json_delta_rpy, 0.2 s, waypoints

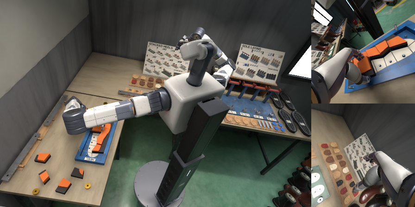R 538 -317 377, 0 0 -100, 100 0 0, 96, tips 15 -12 123, 21 106 124, 4 106 125, -13 107 122, -28 104 102. L 322 428 55, -4 -8 -100, 48 87 -9, 60, tips 15 -9 124, 23 -85 125, 6 -84 125, -10 -43 56, -22 -41 51. Camera -471 631 1066, 57 -46 -68, -50 -85 16

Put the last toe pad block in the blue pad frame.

{"right": {"position": {"x": -0.1, "y": -0.1, "z": 0.0}}, "left": {"position": {"x": -0.7, "y": -0.9, "z": -3.1}, "grip": 0.47, "thumb": {"thumb_x": 0.9, "thumb_y": -18.9, "thumb_z": -2.0}, "index": {"index_x": -0.7, "index_y": 9.0, "index_z": -0.3}, "middle": {"middle_x": 0.7, "middle_y": 8.7, "middle_z": -1.8}, "ring": {"ring_x": -0.1, "ring_y": -0.3, "ring_z": -0.2}, "little": {"little_x": 0.7, "little_y": 0.9, "little_z": 0.7}}}
